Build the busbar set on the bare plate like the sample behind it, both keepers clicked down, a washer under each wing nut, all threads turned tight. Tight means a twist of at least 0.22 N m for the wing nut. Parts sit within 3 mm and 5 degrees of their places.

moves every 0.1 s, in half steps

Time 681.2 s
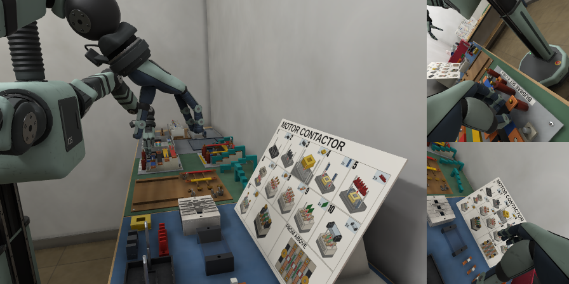C514 R482521369500600500589500546081t513490603i518589604m503590605r489590602e425494309 L423588577504600498482503598011t512473605i519449605m505449605r491464547e396502553

L498506499
L498506499
L499506497
hold
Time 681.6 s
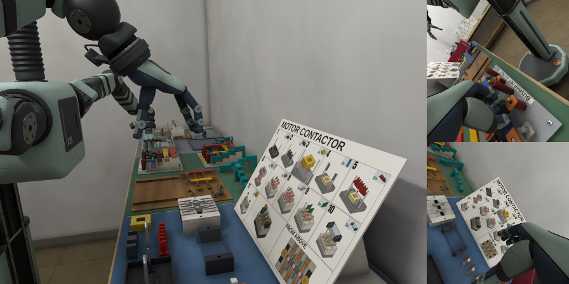C514 R482521369500600500589500546081t513490603i518589604m503590605r489590602e425494309 L423589577504600498482503598011t513473605i519449605m505449605r491464547e396503553

L498498499t500484494m500506498
hold
hold
hold
hold
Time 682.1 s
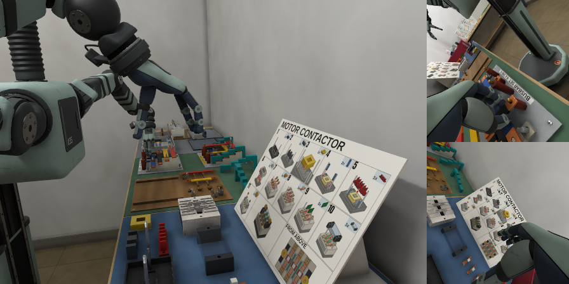C514 R482521369500600500589500546081t513490603i518589604m503590605r489590602e425494309 L423589577504600498482503598011t512473604i519449605m505449606r491464547e396503553

hold
Lt501488496i499507498m500505498
Lt500495499i500502499m500502499
Lt500501500i500499500m500499500
hold
Lt500501500i500499500m500499500
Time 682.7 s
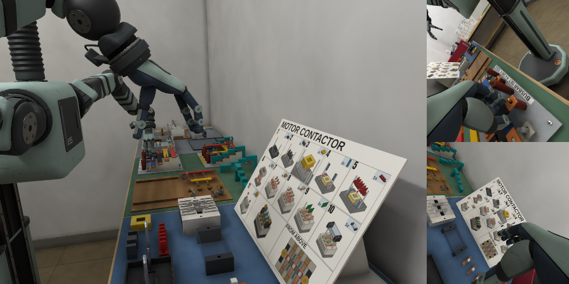C514 R482521369500600500589500546081t513490603i518589604m503590605r489590602e425494309 L423589577504600498482503598015t512475605i519447605m506447606r491464547e396503553

Li500499500m500499500
Lt500502500i500497500m500497500
Lt500503500
hold
Lr500501504
L497496496t501500500r501502505
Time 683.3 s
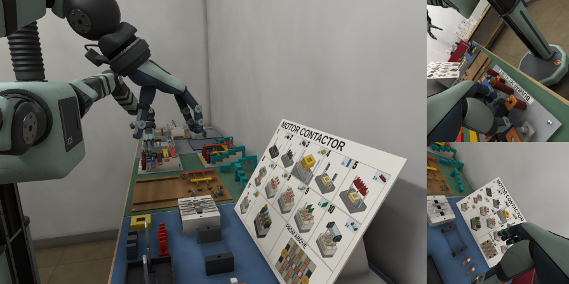C514 R482521369500600500589500546081t513490603i518589604m503590605r489590602e425494309 L423589577504600498482503598020t512477605i519445605m506444606r491464547e396503553

L497478496499502502500r501502505
L502456492m500500499r500501505
L516444472500506500500
L534444447500510500500
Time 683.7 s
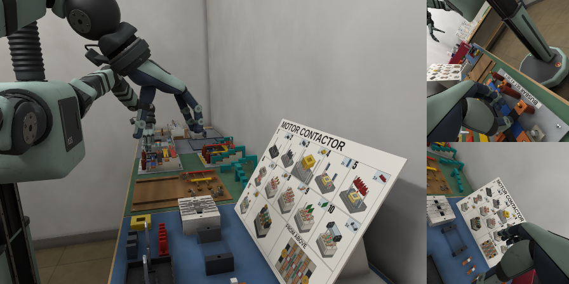C514 R482521369500600500589500546081t513490603i518589604m503590605r489590602e425494309 L424582575504600498484503599020t513477605i519445605m506445605r491466554e397496551

L548460427500512500500
L556478414500512500500
L558492410499512502500
L558498410499512502500
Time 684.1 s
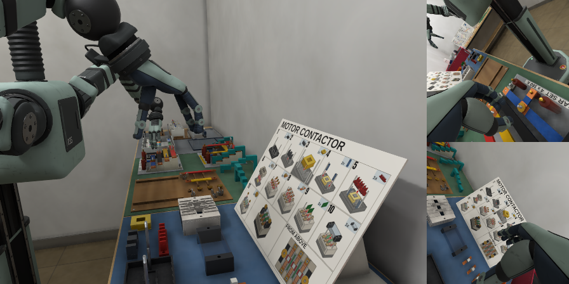C514 R482521369500600500589500546081t513490603i518589604m503590605r489590602e425494309 L436576558503600498493502600020t513477605i519445605m506444605r491466555e411484543

L556502409500512500500
L556502409500512500500
L556502409500512500500
L558502410497512501500r501501501e542486458
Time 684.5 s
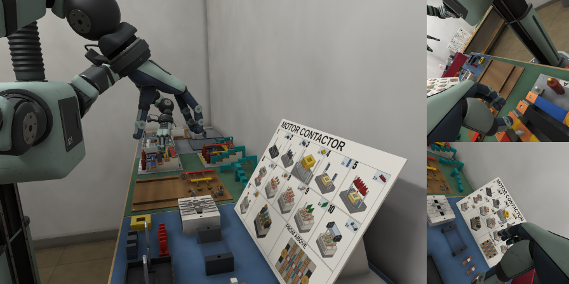C514 R482521369500600500589500546081t513490603i518589604m503590605r489590602e425494309 L448577539502600498502502600020t513477605i519445605m506444605r491466555e424479532

L557502412497512501500
L556502414500512500500
L555502413500512500500
L557500412500512500500
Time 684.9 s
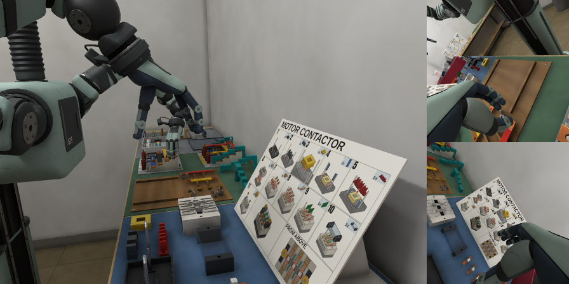C514 R482521369500600500589500546081t513490603i518589604m503590605r489590602e425494309 L460578520500600497511503599020t513477605i519445605m506444605r492467556e433478522

L558502410500512500500
L557502412498512499500
L555502413497512501500
L555504413499512502500
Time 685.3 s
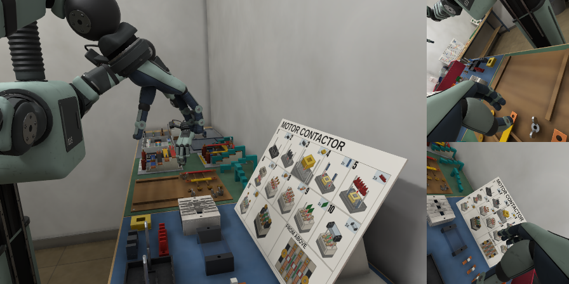C514 R482521369500600500589500546081t513490603i518589604m503590605r489590602e425494309 L473579501499600497520503598020t513477605i519445605m506444605r492467556e441479514

L554510415500512500500
L551518420498512499500
L542528436498510499500
L529538452500508500500
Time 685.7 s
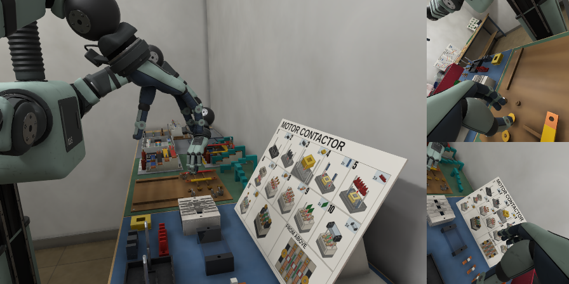C514 R482522369500600500589500546081t513490603i518589604m503590605r489590602e425494309 L483583484498600497528504596020t513477605i519445605m506444605r492467556e449486507

L517538473500506500500
L506534487
L499520497
hold
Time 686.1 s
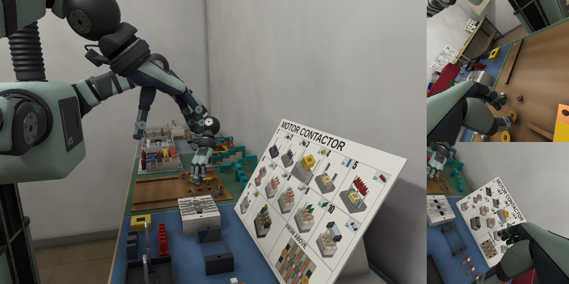C514 R482522369500600500589500546081t513490603i518589604m503590605r489590602e425494309 L486590480498600497531504595020t513477605i519445605m506444605r492467556e452492504

hold
hold
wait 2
L498498504
hold
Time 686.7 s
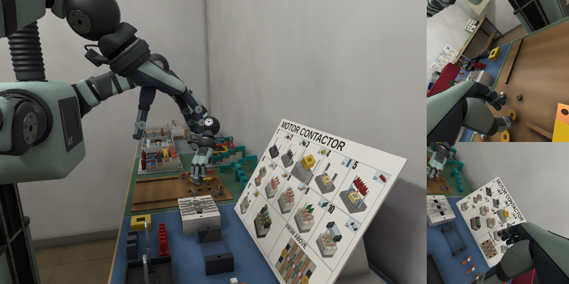C514 R482522369500600500589500546081t513490603i518589604m503590605r489590602e425494309 L486590481498600497531504595020t513477605i519445605m506444605r492467556e452492505

hold
hold
L498512504t500503500i500497500m500497500
L498526504499502497500
L498528504
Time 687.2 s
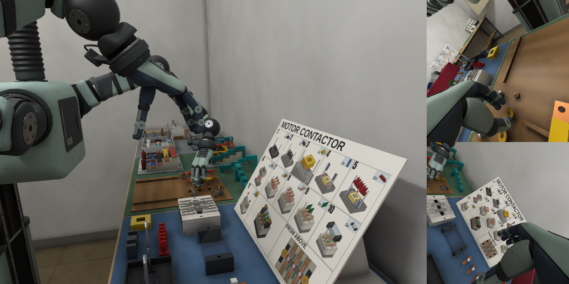C514 R482521369500600500589500546081t513490603i518589604m503590605r489590602e425494309 L486592481498600497531504595024t512479605i519443605m506443605r492467556e453495505

L497520501
L497510501
hold
L497500501
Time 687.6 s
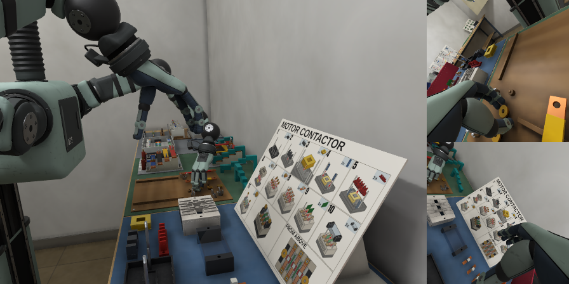C514 R482521369500600500589500546081t513490603i518589604m503590605r489590602e425494309 L486595481499600496532504595026t512480605i519442605m506442605r492467556e454497505

hold
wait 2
Lt500495500i500503500m500503500
Lt500493500i500505500m500504500
Lm500504500
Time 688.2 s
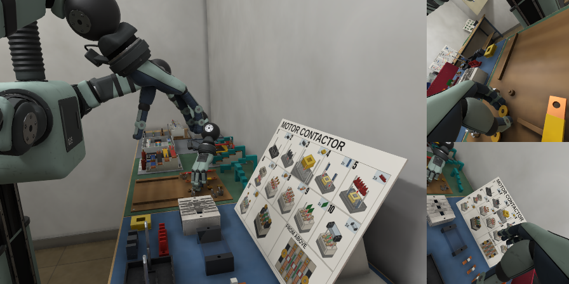C514 R482521369500600500589500546081t513490603i518589604m503590605r489590602e425494309 L486595481499600496532504595019t512476605i520445605m506444605r492467556e454497505

Lt500495500i500505500m500505500
Lt500495500i500505500m500505500
Lt500500499i500505500m499500500
Lt500496498i500501499m500501499
